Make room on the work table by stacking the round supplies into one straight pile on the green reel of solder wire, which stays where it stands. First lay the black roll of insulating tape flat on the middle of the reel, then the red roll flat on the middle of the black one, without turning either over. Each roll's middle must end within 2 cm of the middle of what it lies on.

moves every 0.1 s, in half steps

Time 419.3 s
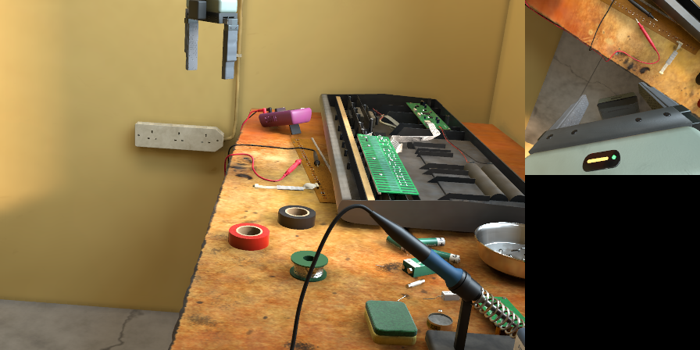C518 R476555582500600500567499426110e456488567

R500500500500500500480
R512500484503504495500
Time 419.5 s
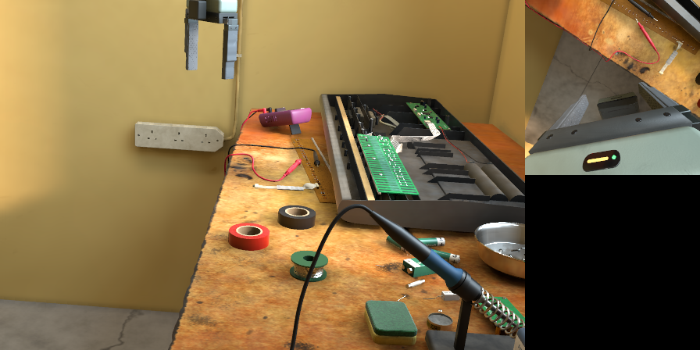C518 R476555582501600500567499426110e456488567

R530498461508510489500
R547496438514516484500
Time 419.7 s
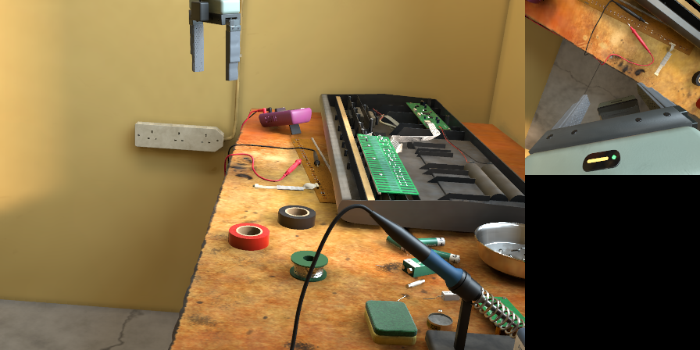C518 R480555576506600504564499423091e456488561

R555494424515520479500
R555492416513520480500
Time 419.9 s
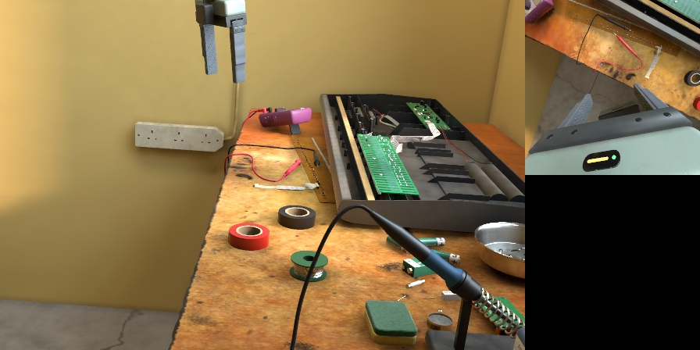C518 R486555568513599509558500418090e456488551

R555490412511520480500
R554488410509522480500
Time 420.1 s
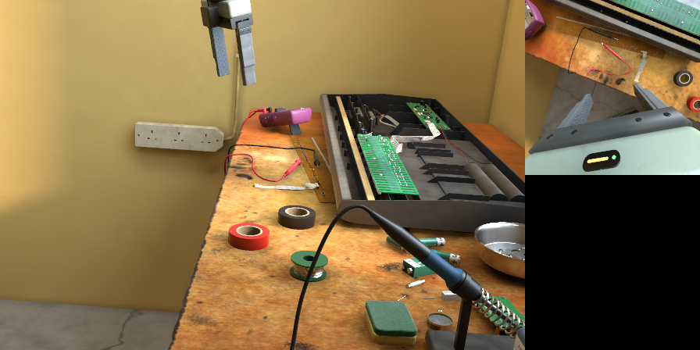C518 R492553558521597512551500414090e456488541

R552486410509522480500
R550486409507520483500
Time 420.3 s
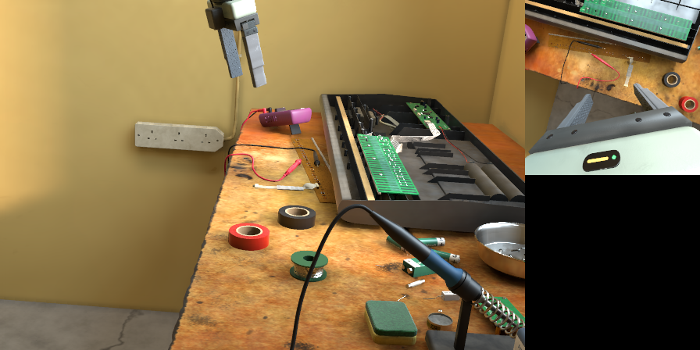C518 R498552548528595513544500410090e456488532

R548488407506520485500
R545488405504522487500
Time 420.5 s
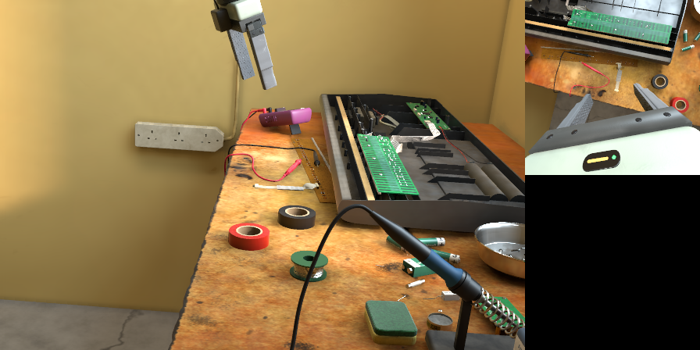C518 R503551538534593513537500407090e456488523

R541488404502522488500
R539490402502522489500
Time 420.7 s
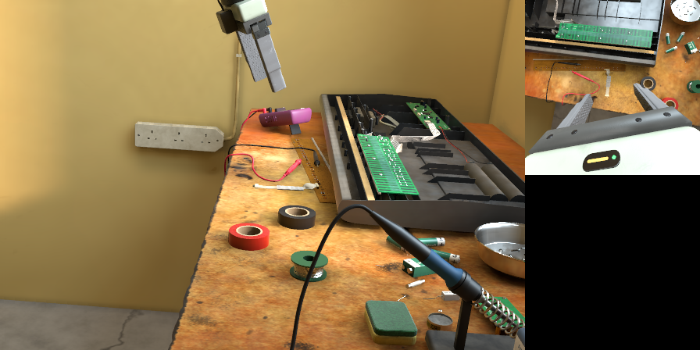C518 R507550528539591512530500404090e457488515

R535490403501520492500
R533492401501520492500
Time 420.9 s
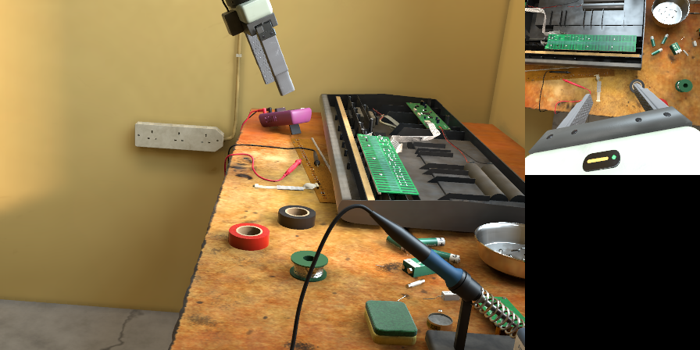C518 R511549517542590510522500403090e458488508

R529494402501520494500
R524498409499518496500
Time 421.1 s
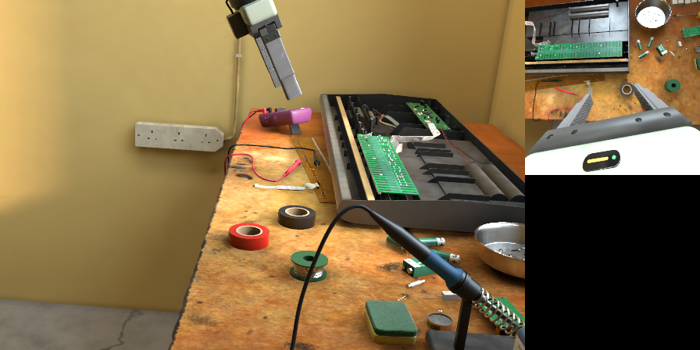C518 R514548507544589507515501401090e459488500

R518498426500516498500
R513498453
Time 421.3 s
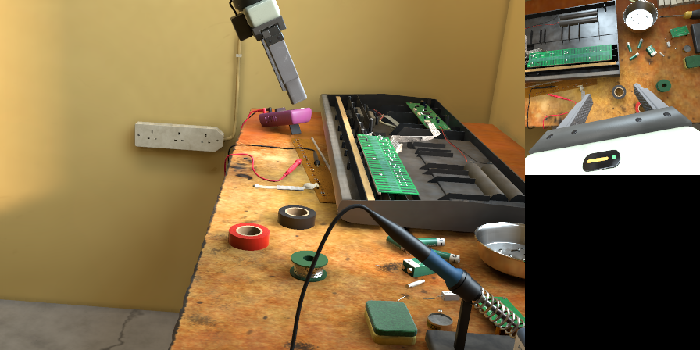C518 R516548500545589505510501401090e461488495

R505498481498504500500
hold
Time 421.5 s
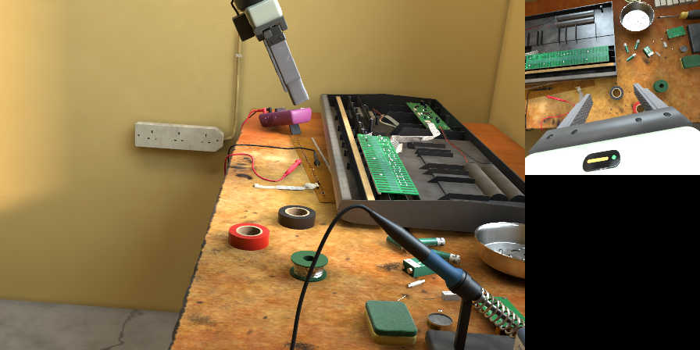C518 R516548498545589505509500400090e461488493

hold
hold
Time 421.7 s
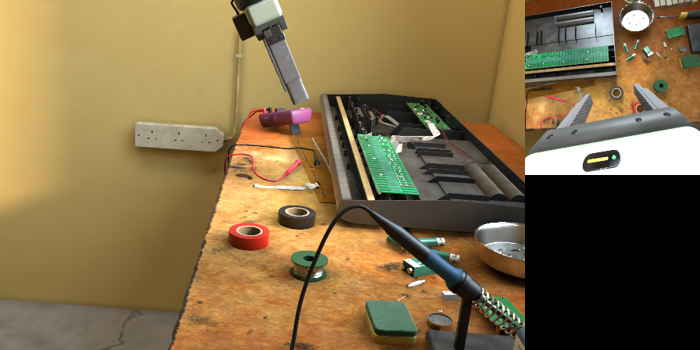C518 R516548498545589504509500400090e461488494

R500504500
R500512500e498514500
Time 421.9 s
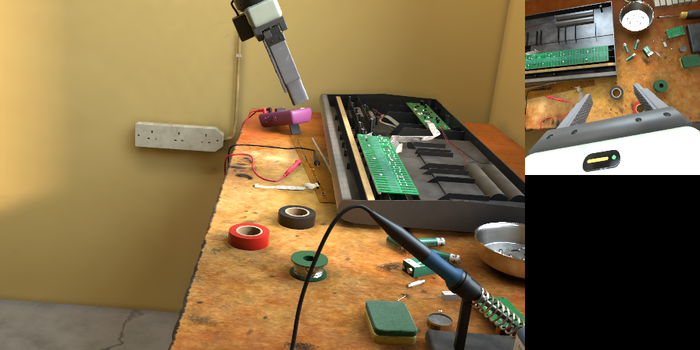C518 R516549498545589504509500400090e461488494

R500524500e498524500
R500534500e498536500
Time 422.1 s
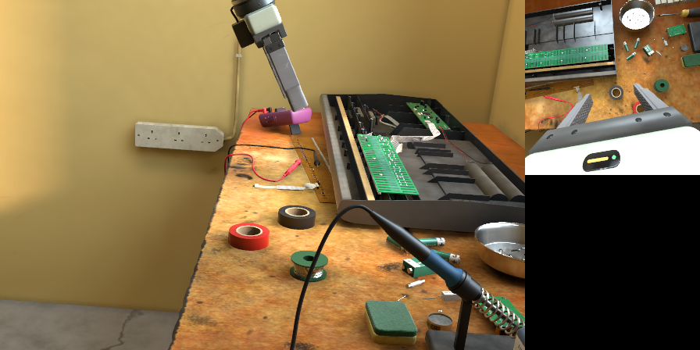C518 R516552498545589504509500400090e461491494

R500546500e502540502
R500554500e508544501
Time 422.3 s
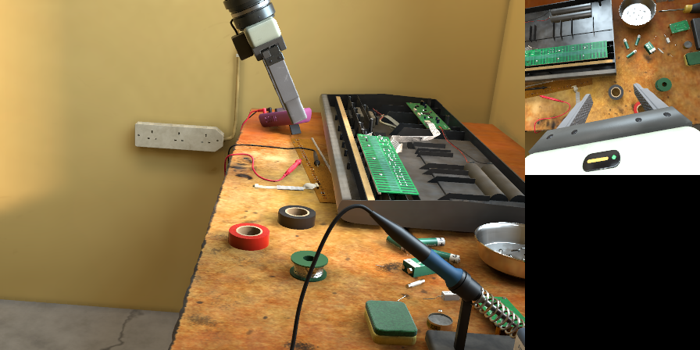C518 R516557498544590504509500400090e461495494

R500556500e508544501
R500552500e502544502
